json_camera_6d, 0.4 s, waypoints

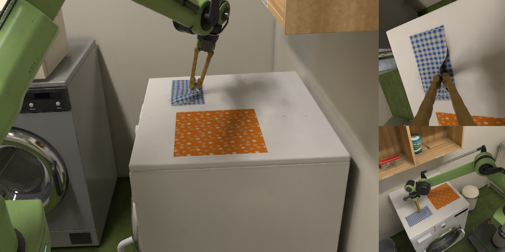R 20 -136 1403, -22 87 45, 98 19 11, 2. Camera 1414, -5 -88 -46
{"arm": {"position": [0.020, -0.136, 1.403], "rotation": [-0.005, -0.463, 0.886, 0.976, 0.193, 0.106], "gripper": 0.002}}

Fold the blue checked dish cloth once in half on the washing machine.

{"arm": {"position": [0.004, -0.153, 1.394], "rotation": [-0.005, -0.464, 0.886, 1.000, -0.010, 0.001], "gripper": 0.000}}
